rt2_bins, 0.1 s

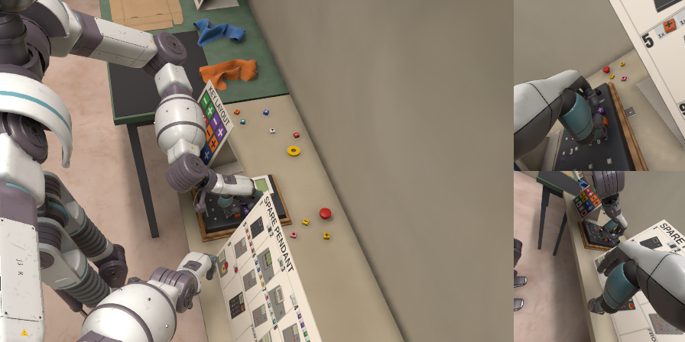R 309 -293 877, 4 5 -100, 58 81 6, 70, tips 21 13 153, 30 103 155, 6 104 155. L 492 -40 831, 18 2 -98, -98 -10 -18, 10, tips 23 -37 132, 26 -80 135, 9 -55 92. Base. Camera 275 -1005 2094, 17 65 -74, 97 -24 1

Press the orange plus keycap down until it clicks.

0 128 128 128 128 128 128 105 128 128 128 128 128 128 128 128 128 128 128 128 128 128 128 232 128 128 128 128 128 128 128 128 128 128 128 128
